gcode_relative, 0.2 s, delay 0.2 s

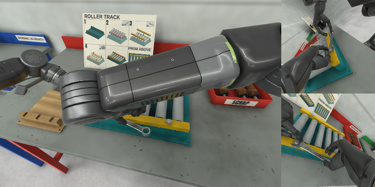R 383 117 113, 0 0 -100, 96 -29 0, 23, tips 15 28 124, 24 66 125, 6 67 125, -10 40 66, -21 39 60. L 443 286 67, 0 -27 -96, -1 96 -27, 0, tips 32 -78 95, 29 -110 121, 5 -40 64, -10 -38 59, -22 -37 55. Base. Camera 163 20 453, 68 16 -71, 20 -98 -3

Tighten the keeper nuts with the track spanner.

T1 G91 G1 X-2.7 Y-6.8 Z-3.9 A0.0 B0.0 C0.0 S25.0
T2 G91 G1 X0.3 Y0.4 Z-0.3
